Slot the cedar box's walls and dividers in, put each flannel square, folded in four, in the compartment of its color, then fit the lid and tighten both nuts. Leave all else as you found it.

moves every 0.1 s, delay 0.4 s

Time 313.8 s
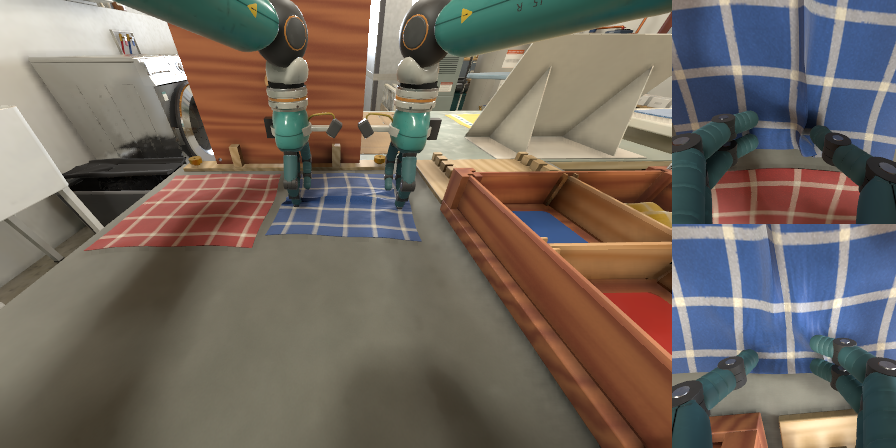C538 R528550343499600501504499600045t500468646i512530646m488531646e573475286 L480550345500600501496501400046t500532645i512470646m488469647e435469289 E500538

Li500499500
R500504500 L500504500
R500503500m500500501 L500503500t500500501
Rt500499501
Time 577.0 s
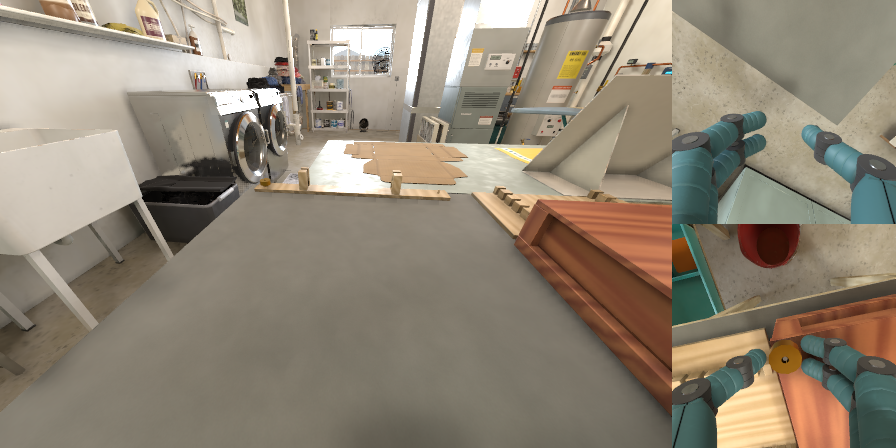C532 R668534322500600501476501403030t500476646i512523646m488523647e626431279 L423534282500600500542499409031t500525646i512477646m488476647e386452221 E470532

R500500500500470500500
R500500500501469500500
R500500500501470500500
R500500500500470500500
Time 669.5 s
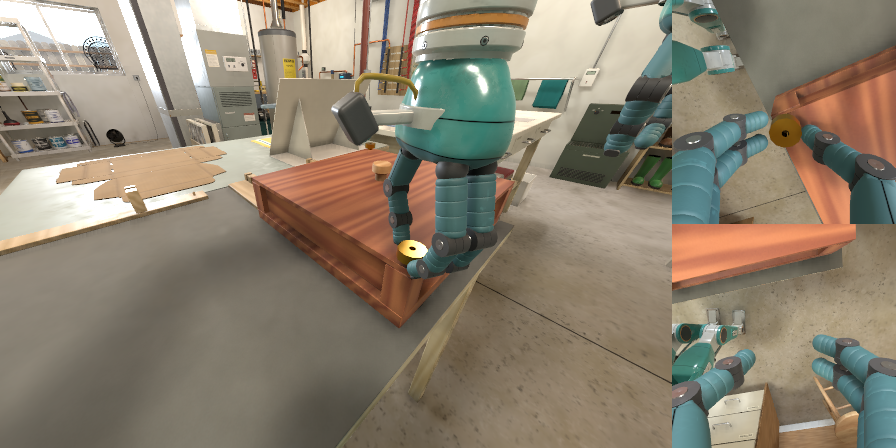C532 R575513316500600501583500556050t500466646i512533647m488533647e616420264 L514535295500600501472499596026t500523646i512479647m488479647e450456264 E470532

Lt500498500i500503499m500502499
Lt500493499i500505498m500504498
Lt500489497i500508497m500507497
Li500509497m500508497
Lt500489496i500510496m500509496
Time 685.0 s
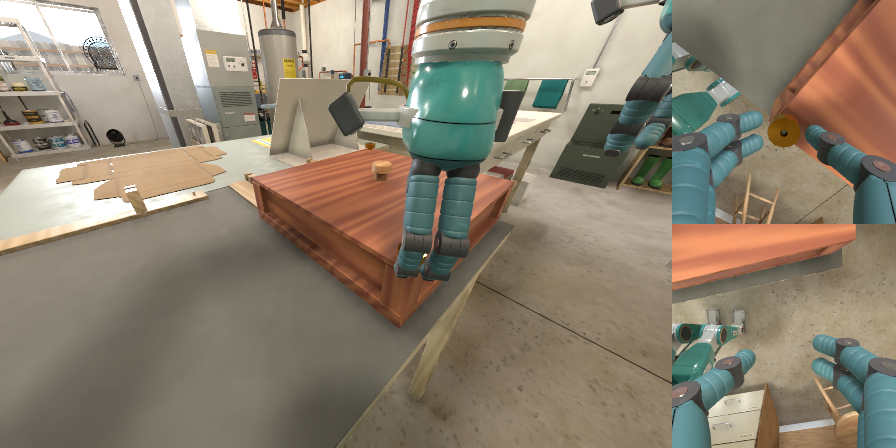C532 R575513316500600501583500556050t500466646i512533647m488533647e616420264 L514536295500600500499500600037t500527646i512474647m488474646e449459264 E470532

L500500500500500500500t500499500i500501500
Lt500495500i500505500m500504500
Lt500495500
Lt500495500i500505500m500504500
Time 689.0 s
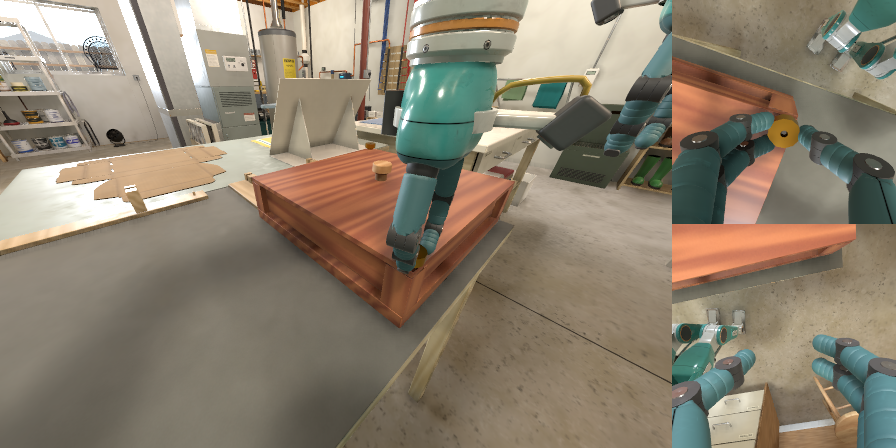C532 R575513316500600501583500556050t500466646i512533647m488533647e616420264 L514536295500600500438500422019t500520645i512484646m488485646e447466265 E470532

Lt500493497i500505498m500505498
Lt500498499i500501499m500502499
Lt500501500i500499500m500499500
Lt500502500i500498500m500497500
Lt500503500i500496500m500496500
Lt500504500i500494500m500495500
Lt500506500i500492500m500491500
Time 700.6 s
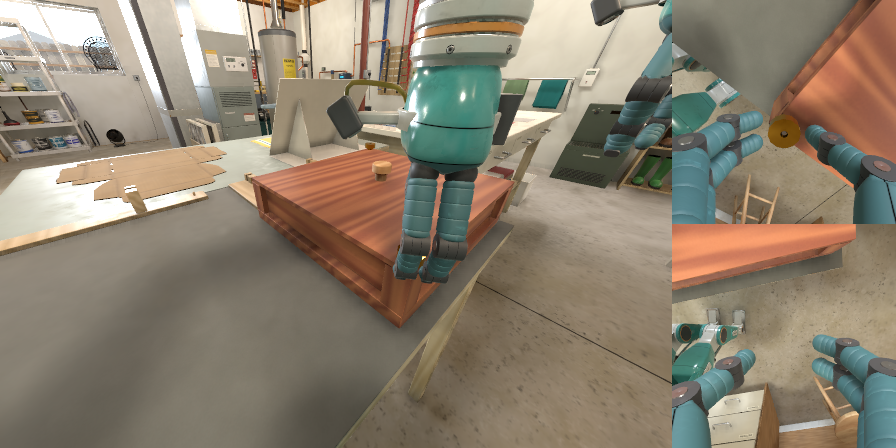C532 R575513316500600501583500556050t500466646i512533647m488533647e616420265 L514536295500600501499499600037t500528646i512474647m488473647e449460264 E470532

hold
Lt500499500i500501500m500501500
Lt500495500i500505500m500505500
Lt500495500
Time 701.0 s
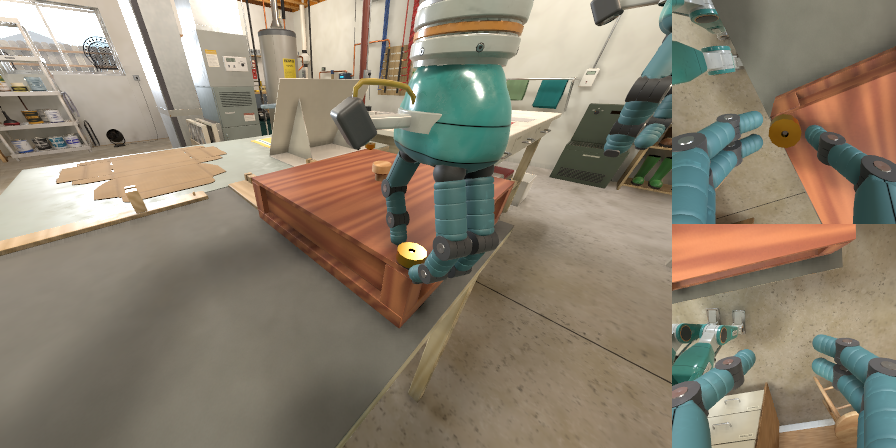C532 R575513316500600501583500556050t500466646i512533647m488533647e616420265 L514536295500600500471500596037t500528646i512474647m488473647e449459264 E470532

Lt500495500i500505500m500505500
Lt500495500i500505500m500505500
Lt500500499i500505500m500505500
Lt500501500i500505500m500505500
Li500505500m500505500
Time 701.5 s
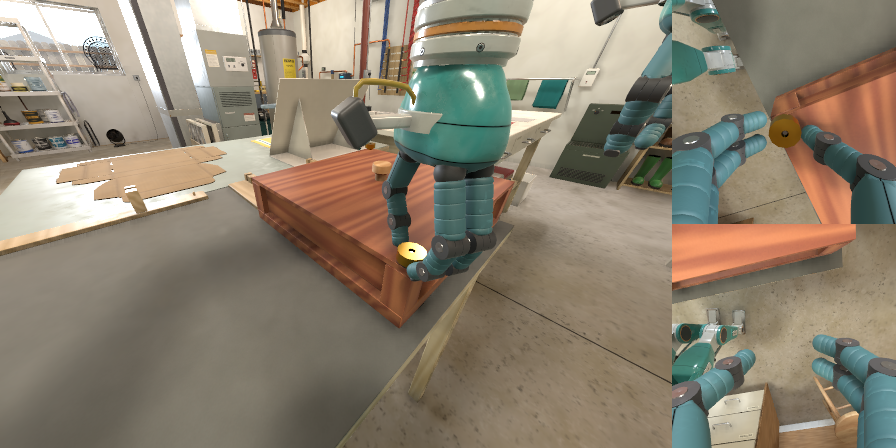C532 R575513316500600501583500556050t500466646i512533647m488533647e616420265 L514536295500600500471500596028t500523646i512478646m488478647e449459264 E470532

Li500505500m500505500
Lt500498500i500501500m500501500
L500500501t500493498i500503499m500503499
Lt500489496i500505497m500506497
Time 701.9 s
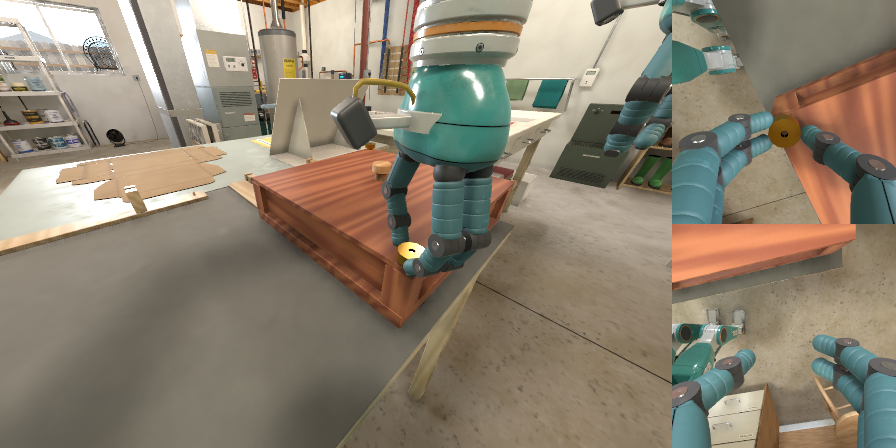C532 R575513316500600501583500556050t500466646i512533647m488533647e616420264 L514536295500600500471500596023t500524646i512483647m488483647e449459264 E470532

Lt500488496i500508497m500508497
Li500508497
L500499500501507500500i500509497m500509497
L500499500501519500500
L500499500500533500500
L500500500500546500500
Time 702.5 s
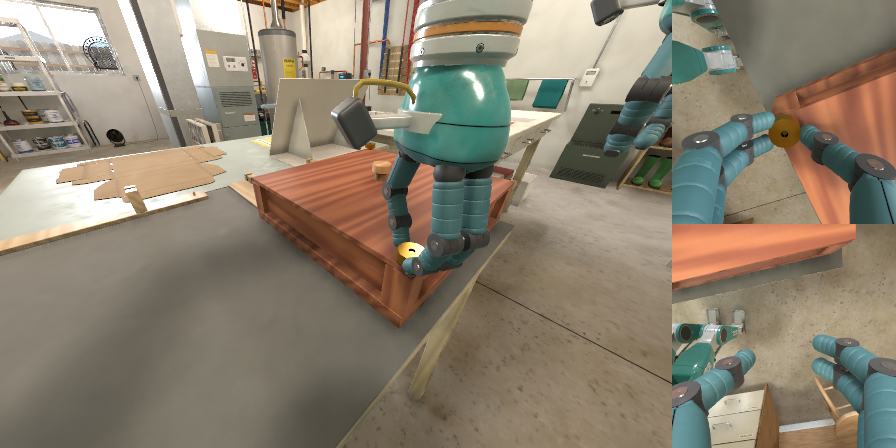C532 R575513316500600501583500556050t500466646i512533647m488533647e616420265 L514536295500600500471500596020t500521645i512484646m488484647e449459264 E470532

L500500500500552500500
L500499501500555500500
L500499501500555500500
L500499501500555500500
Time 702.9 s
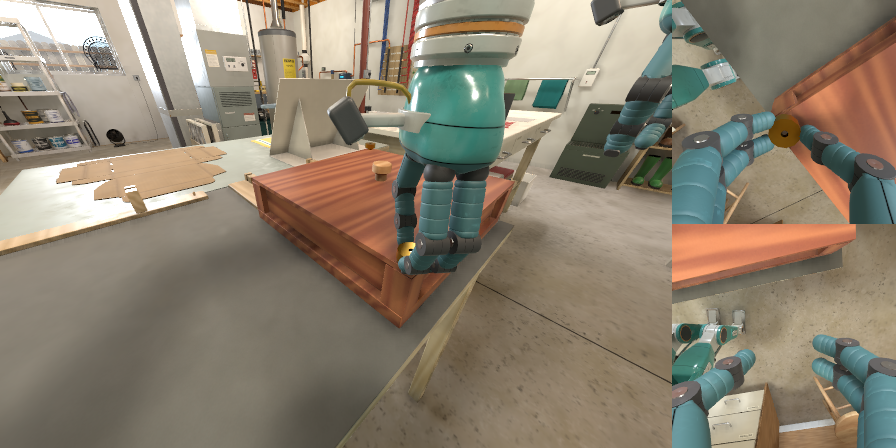C532 R575513316500600501583500556050t500466646i512533647m488533647e616420264 L514536295500600500508500600020t500521645i512484646m488484647e449460264 E470532

L501499500500555500500
L501499500500556500500
L501499500500556499500
L501500501500555499500
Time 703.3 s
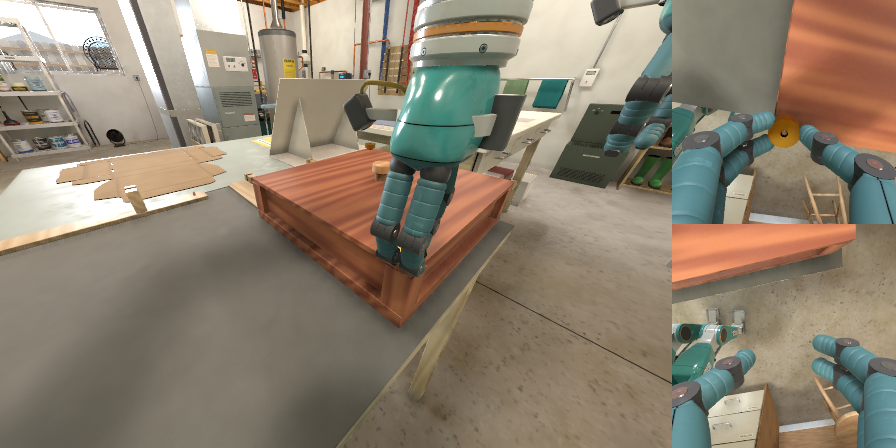C532 R575513316500600501583500556050t500466646i512533647m488533647e616420265 L514536295500600500579500562020t500521645i512484646m488484647e448462265 E470532

L501500501500555500500
L501500501500555500500
L501500500500555499500
L501500500500556499500i500511496
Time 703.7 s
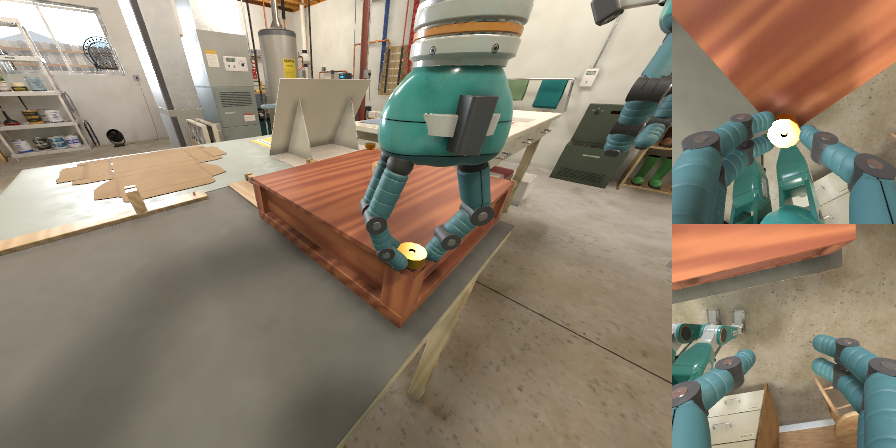C532 R575513316500600501583500556050t500466646i512533647m488533647e616420264 L514536295500600500598500482020t500521645i512484647m488485647e447464265 E470532

L502499501500546500500
L501500500500486500500
Lm500504498
hold
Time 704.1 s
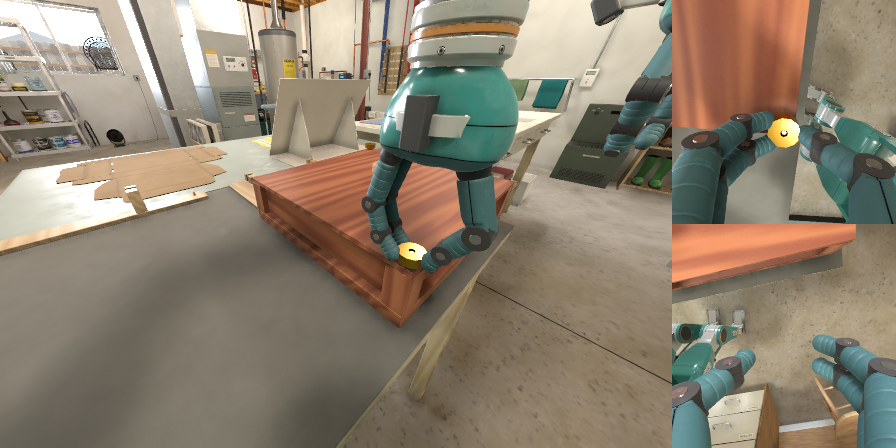C532 R575513316500600501583500556050t500466646i512533647m488533647e616420265 L514536295500600500553499415018t500520645i512483647m488487646e447465265 E470532

hold
hold
Lt500488496i500512496m500508497
Lt500480492i500517493m500514494
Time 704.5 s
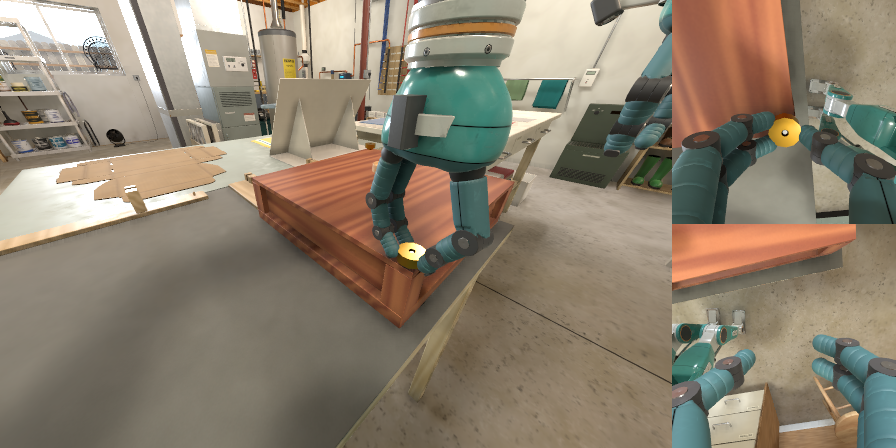C532 R575513316500600501583500556050t500466646i512533647m488533647e616420265 L514536295500600500554499416018t500521645i512484646m488486646e447465265 E470532

Lt500478490i500520491m500516493
Lt500478490
Lm500517493
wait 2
L500500500500502500500
L499500500500505500500
L499500500500506500500
L500500500500507500500
L500500500500507500500
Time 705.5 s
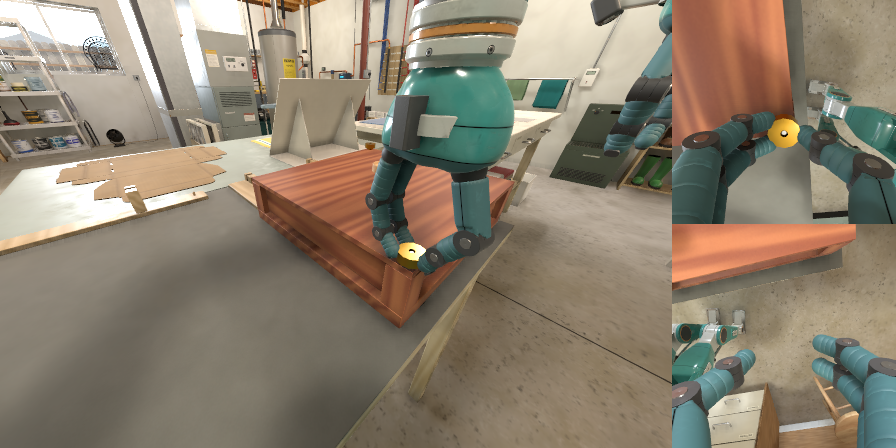C532 R575513316500600501583500556050t500466646i512533647m488533647e616420265 L514536295500600500554500416017t500519645i512484646m488487646e447465264 E470532

L501500500500507500500
L501500500500507500500
L501500500500507500500
L500500500500506500500i500521491m500515494
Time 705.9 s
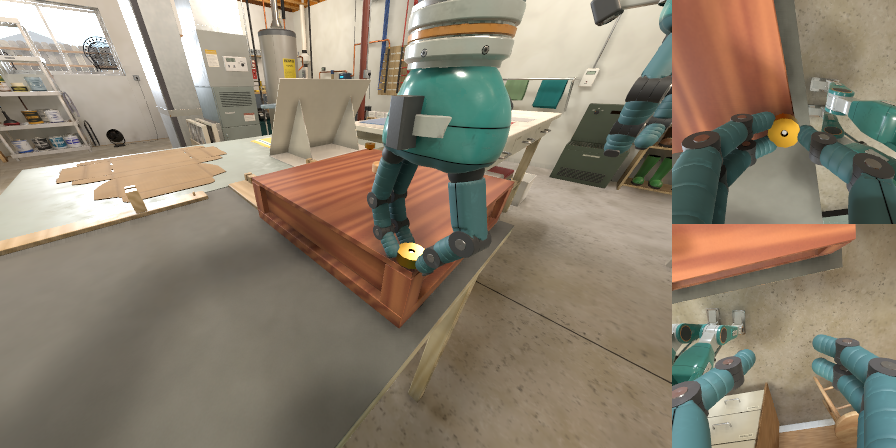C532 R575513316500600501583500556050t500466646i512533647m488533647e616420265 L514536295500600500545500411017t500519645i512484646m488487646e446465264 E470532

L500500500500504500500
L501500500500503500500
L501500500500503500500
L500500500500504500500
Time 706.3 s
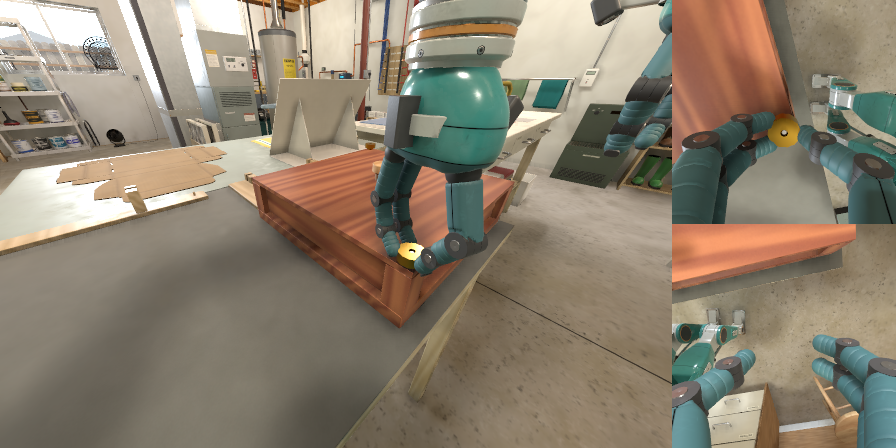C532 R575513316500600501583500556050t500466646i512533647m488533647e616420265 L514536295500600500537500407017t500519645i512484646m488487646e447465265 E470532

hold
L501500500500503500500
L501500500500504500500
L501500500500504500500
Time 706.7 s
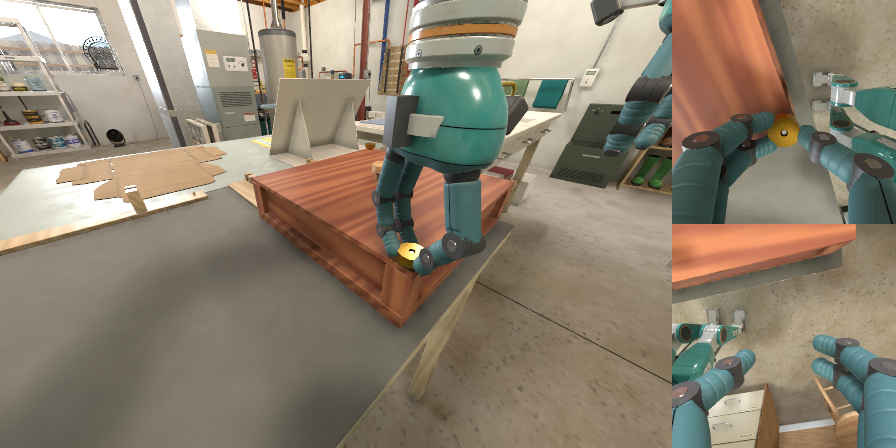C532 R575513316500600501583500556050t500466646i512533647m488533647e616420265 L514536295500600500534500406017t500519645i512484646m488487646e447465265 E470532

L501500500500503500500
L501500500499503500500
L501500500499504500500
L501500500500504500500
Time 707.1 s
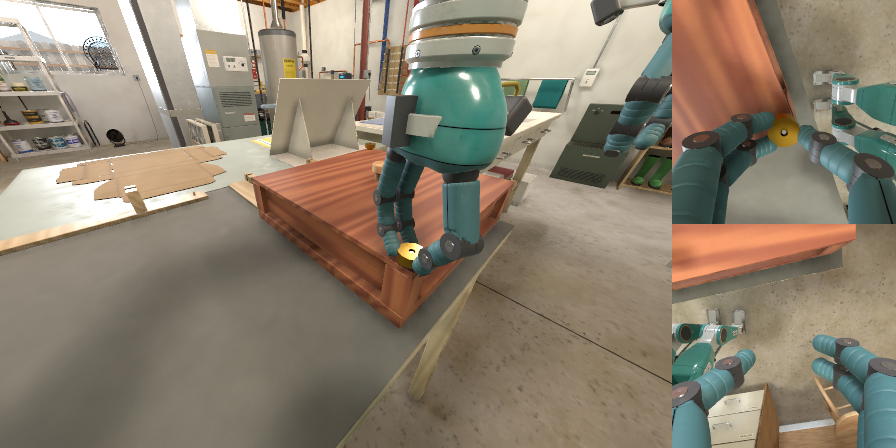C532 R575513316500600501583500556050t500466646i512533647m488533647e616420265 L514536295500600500531500405017t500520645i512484646m488487646e447465265 E470532

L501500500500504499500
hold
L501500500500503500500
L501500499500504500500
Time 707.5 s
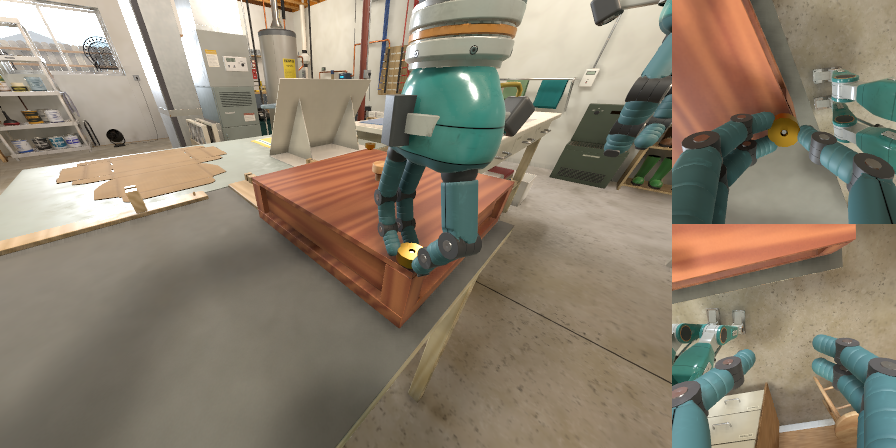C532 R575513316500600501583500556050t500466646i512533647m488533647e616420265 L514536295500600499527499404017t500520645i512484646m488487646e447465265 E470532

L501499499500504500500
L501499500500504500500
L501500500500504500500i500522490m500514494
hold
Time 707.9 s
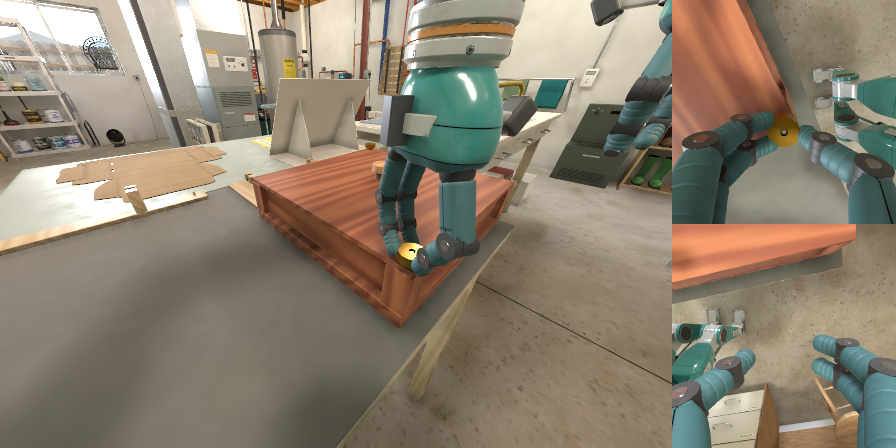C532 R575513316500600501583500556050t500466646i512533647m488533647e616420265 L514536295500600499524499403017t500520645i512484646m488488646e447465265 E470532

L501500500500503500500
L501499500500504500500
L501499500500504500500
L501500500500504500500
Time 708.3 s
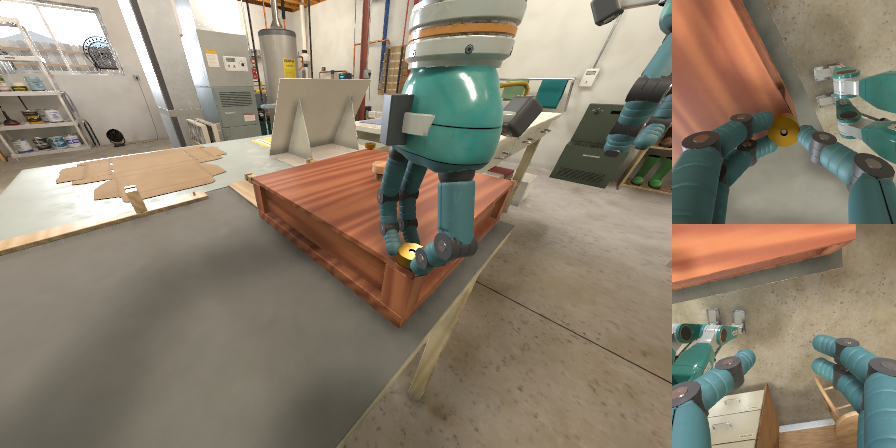C532 R575513316500600501583500556050t500466646i512533647m488533647e616420264 L514536295500600500521500402017t500520645i512484646m488488646e447465264 E470532

L501500500500504500500
L501499500500504499500
hold
L501499499500504500500
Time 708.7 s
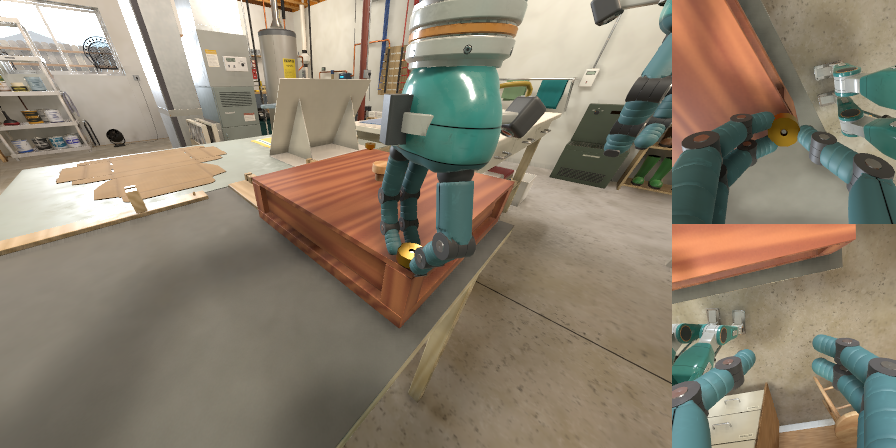C532 R575513316500600501583500556050t500466646i512533647m488533647e616420265 L514536295500600500517500402017t500520645i512484646m488488646e447465265 E470532

hold
L501500500500504500500
L501500500499504500500
L501499499499504500500
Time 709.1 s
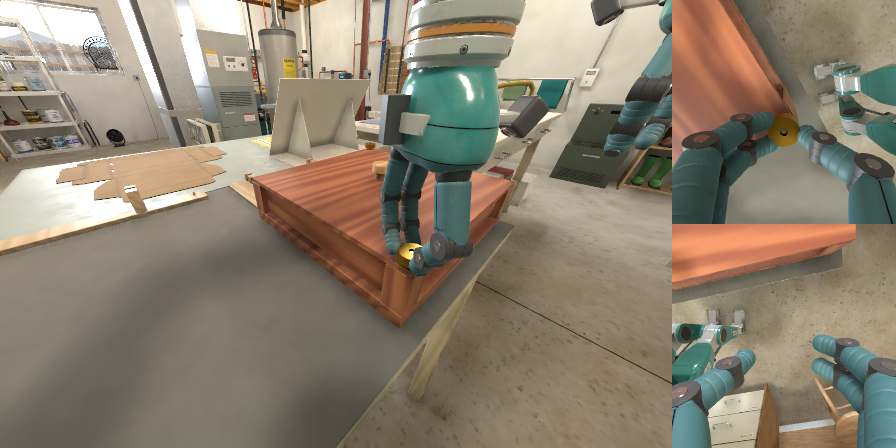C532 R575513316500600501583500556050t500466646i512533647m488533647e616420265 L514536295500600500514500401017t500520645i512484647m488488646e446465265 E470532

L501500499500504500500
L501500500500504500500
L501499500500504500500i500523489
L500500500500499500500
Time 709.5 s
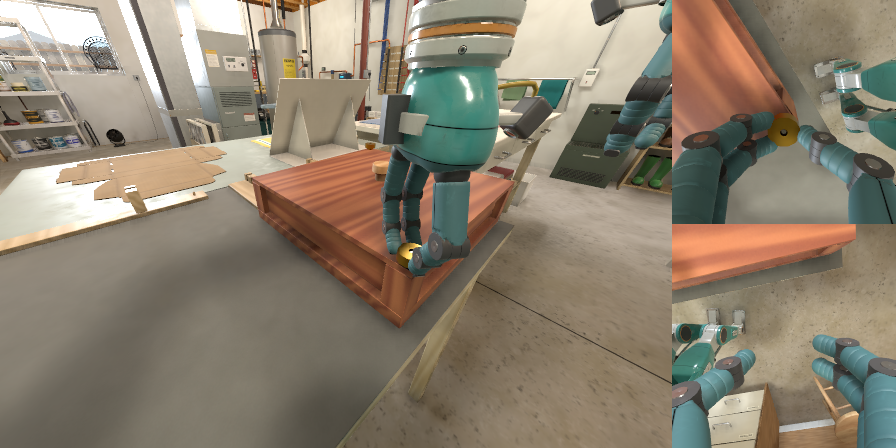C532 R575513316500600501583500556050t500466646i512533647m488533647e616420264 L514536295500600499510499401017t500520645i512484647m488488646e447465265 E470532

hold
hold
hold
hold
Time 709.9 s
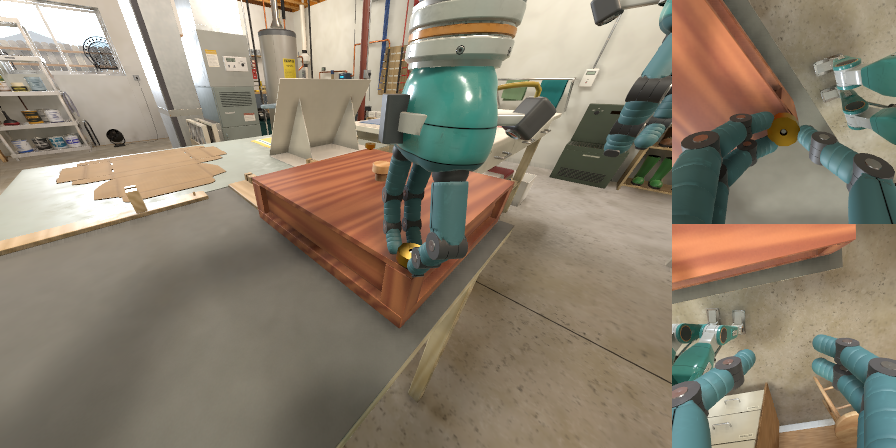C532 R575513316500600501583500556050t500466646i512533647m488533647e616420265 L514536295500600500508500400017t500520645i512484646m488488646e447465265 E470532

L501500499500503500500
L501500499500505500500
L501500499500505500500
L501500499500505500500i500524489m500513495
L501500500500505500500
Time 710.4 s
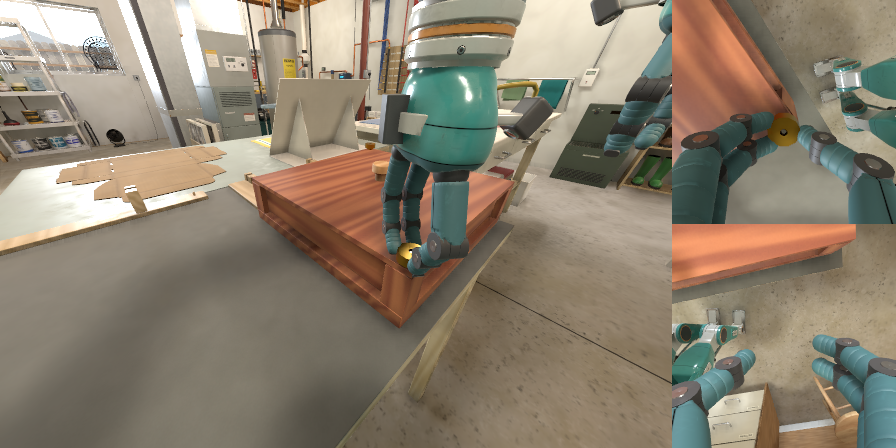C532 R575513316500600501583500556050t500466646i512533647m488533647e616420265 L514536295500600500509500400017t500520645i512484646m488488646e447465265 E470532

L501500499500505500500
L501500499500505500500
L501500499500505500500
L502500499500504500500
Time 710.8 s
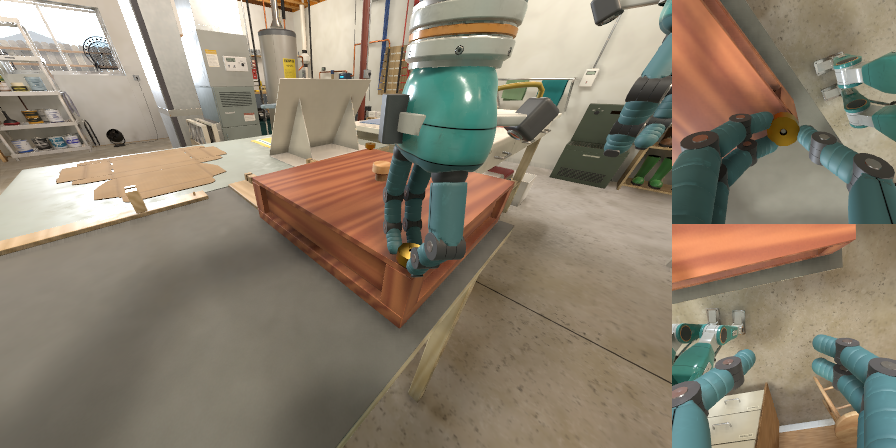C532 R575513316500600501583500556050t500466646i512533647m488533647e616420265 L514536295499600500504500400017t500520645i512483646m488488646e447465264 E470532

L502500499499504500500m500510496
L502500499499505499500
L503500499500504499500
L503500499500504500500
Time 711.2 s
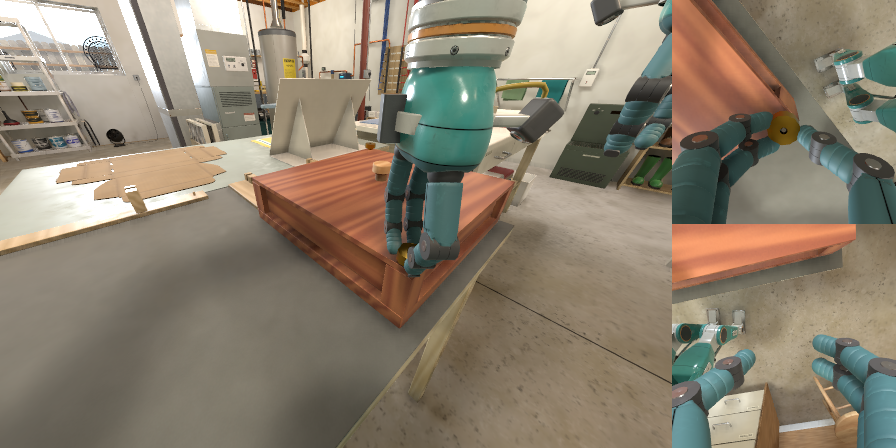C532 R575513316500600501583500556050t500466646i512533647m488533647e616420264 L513536295499600500498500400016t500519645i512483646m488489645e447465264 E470532

L503500499500504500500
hold
hold
L501500500500500500500
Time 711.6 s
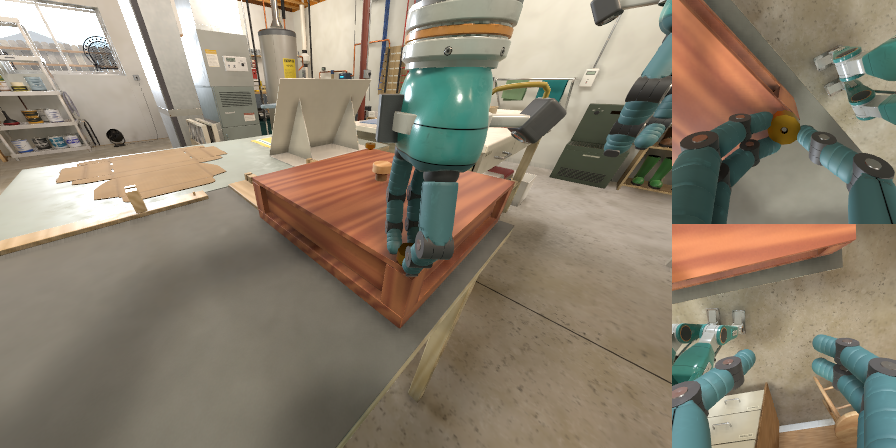C532 R575513316500600501583500556050t500466646i512533647m488533647e616420264 L513536295499600500493500400015t500519645i512483646m488490645e447465264 E470532

Li500525488m500508497
hold
hold
L500500500
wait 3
Lt500480491i500523489m500506497
Lt500490497i500512496m500503499
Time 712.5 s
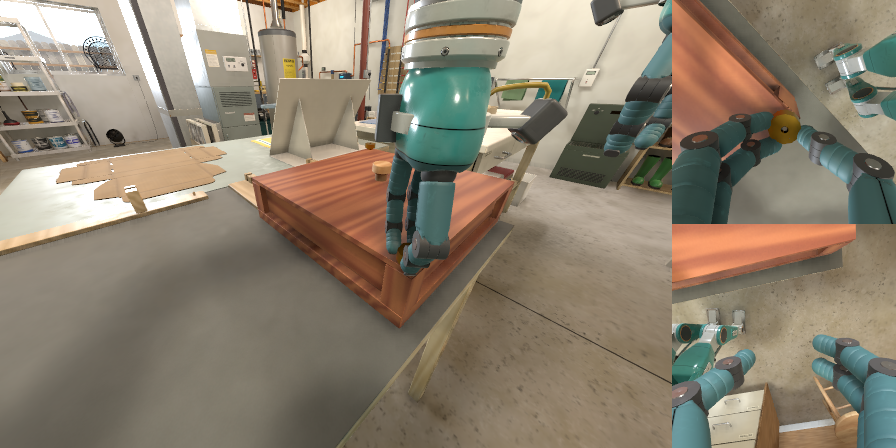C532 R575513316500600501583500556050t500466646i512533647m488533647e616420265 L513536295499600500491500400018t500521645i512482647m488490646e446465264 E470532

Lt500501500i500500501m500499500
Lt500502500i500499500m500498500
Lt500502500i500498500m500497500
Lt500503500i500497499m500496500
Lt500509500i500491500m500485501
Lt500514500i500485499m500475500
Lt500510500i500488500m500478500
Lm500489500
Lm500498500
hold
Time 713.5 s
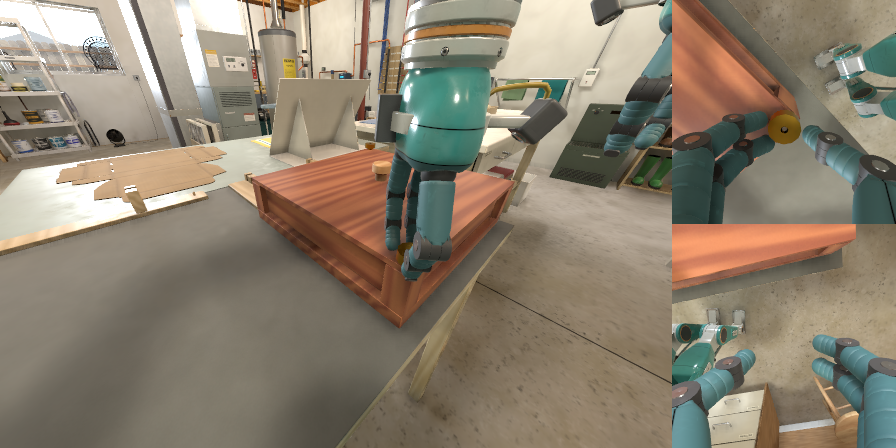C532 R575513316500600501583500556050t500466646i512533647m488533647e616420265 L513536295499600500491500400038t500530645i512473647m488476646e446465264 E470532

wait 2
L501495499t500506500i500494500m500495500
L502489499500501500500t500514500i500486500m500486500
L500483501t500521500i500479500m500479500
L496481502499499500500t500525500i500475500m500477500
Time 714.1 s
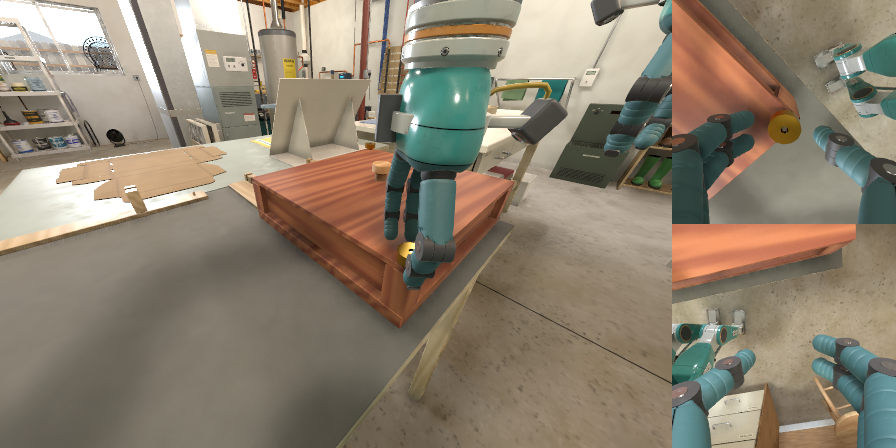C532 R575513316500600501583500556050t500466646i512533647m488533647e616420265 L513536295499600500491500400052t500535645i512466647m488466646e446465264 E470532

L491482504499496499500t500526500i500474500m500476501
L488485507500492499500t500518500i500485500m500480500
L485488509500490500500i500490499
L483490510500491500500t500504500
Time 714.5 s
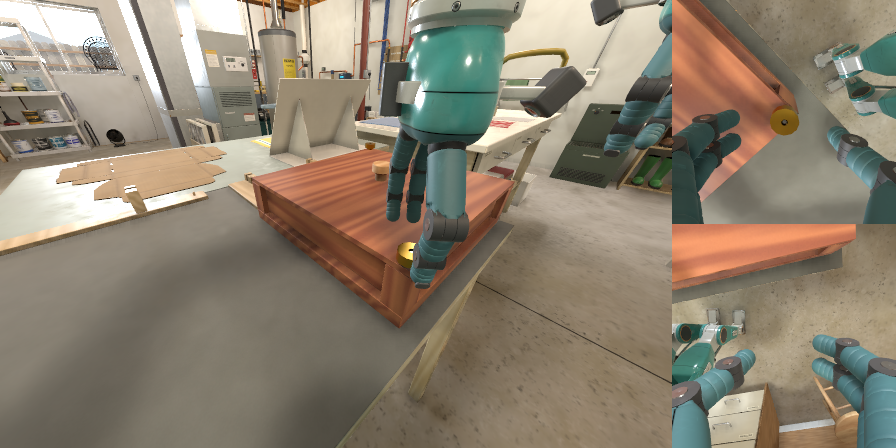C532 R575513316500600501583500556050t500466646i512533647m488533647e616420264 L513530296499600500491500400094t500556646i512445647m488446647e446462264 E470532

L483492511500491500500
L483492511500491500500
L484493510500492500500
L486494509500493500500t500499500
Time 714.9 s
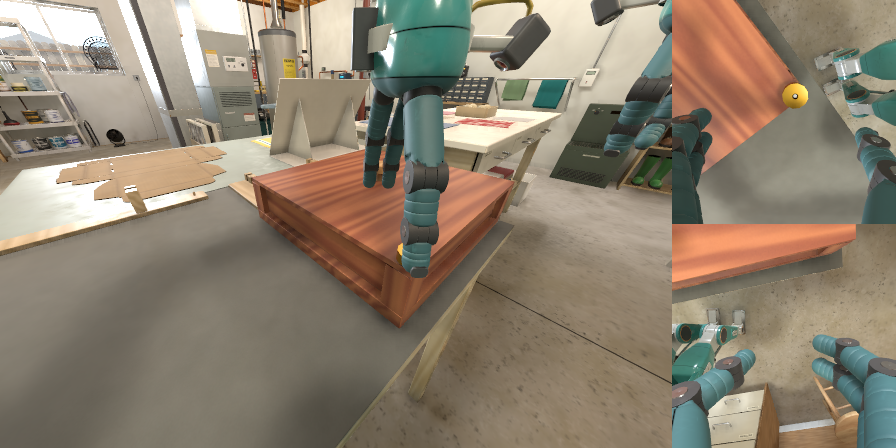C532 R575513316500600501583500556050t500466646i512533647m488533647e616420265 L507524299500600500504500400126t500575646i512427647m488426647e441459264 E470532

L490495506500494500500
L493496504500496500500
L496498502500498500500
hold
